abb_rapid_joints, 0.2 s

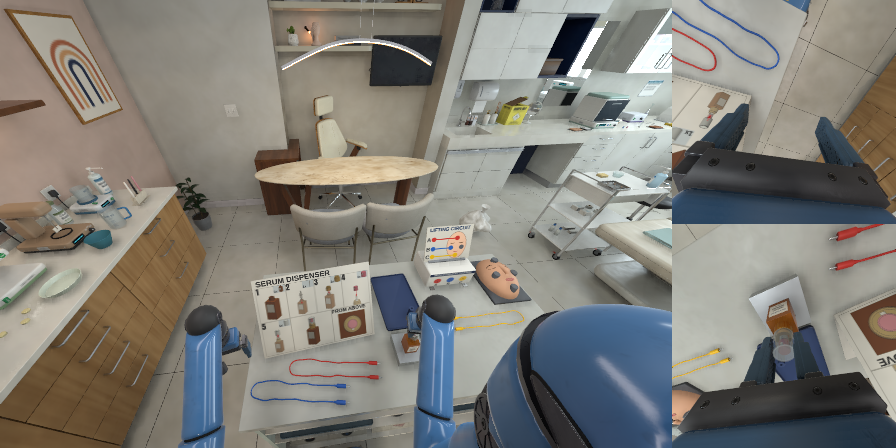R joints 33 -8 123 2 -104 -9, 361 -387 144, 17 -7 -98, 39 92 0, 28. L joints -3 8 106 0 -114 3, 471 197 144, 0 0 -100, 0 100 0, 94. Torso joints 843. Base. Camera 113 -27 900, 73 -24 -64, -31 -95 0
T_ROB_R: MoveAbsJ [32.8,-8.4,123.4,2.1,-104.4,-9.1], vmax, fine, tool0;
T_ROB_R: g_MoveTo 27.9;
T_ROB_L: MoveAbsJ [-2.7,7.8,106.2,0.0,-114.0,2.7], vmax, fine, tool0;
T_ROB_L: g_MoveTo 94.0;
Set_torso [843.0];
Set_base [0.0,0.0,0.0];

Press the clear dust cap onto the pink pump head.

T_ROB_R: MoveAbsJ [32.5,-8.3,123.8,1.7,-104.6,-9.0], vmax, fine, tool0;
T_ROB_R: g_MoveTo 18.1;
T_ROB_L: MoveAbsJ [-2.7,7.8,106.1,0.0,-113.9,2.7], vmax, fine, tool0;
